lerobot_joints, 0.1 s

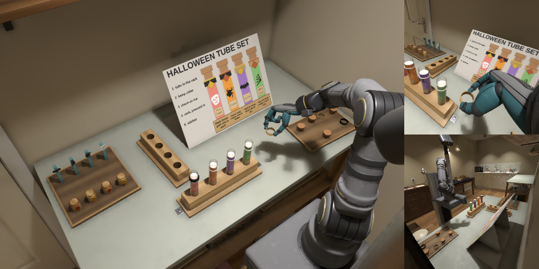R joints 51 10 10 120 56 56 -72, 408 -110 174, -5 50 -87, 100 10 0, 15, tips 13 20 104, 13 57 105, 5 37 53. Torso joints 593. Base. Camera -69 493 960, 55 -39 -74, -57 -82 0
{"j1.pos": 51.1, "j2.pos": 10.4, "j3.pos": 10.1, "j4.pos": 120.0, "j5.pos": 56.0, "j6.pos": 56.5, "j7.pos": -72.1, "grip.pos": 18, "thumb_x.pos": 12.8, "thumb_y.pos": 19.7, "thumb_z.pos": 104.0, "index_x.pos": 13.4, "index_y.pos": 56.8, "index_z.pos": 105.3, "middle_x.pos": 5.4, "middle_y.pos": 37.4, "middle_z.pos": 53.0, "t1.pos": 592.7, "forward.pos": 0.0, "left.pos": 0.0, "turn_left.pos": 0.0}

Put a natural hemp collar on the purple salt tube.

{"j1.pos": 44.6, "j2.pos": 6.5, "j3.pos": 15.5, "j4.pos": 121.5, "j5.pos": 54.8, "j6.pos": 57.9, "j7.pos": -69.8, "grip.pos": 0, "thumb_x.pos": 13.9, "thumb_y.pos": 36.3, "thumb_z.pos": 99.3, "index_x.pos": 15.5, "index_y.pos": 39.6, "index_z.pos": 100.1, "middle_x.pos": 5.5, "middle_y.pos": 36.9, "middle_z.pos": 53.2, "t1.pos": 592.7, "forward.pos": 0.1, "left.pos": -0.1, "turn_left.pos": 0.0}
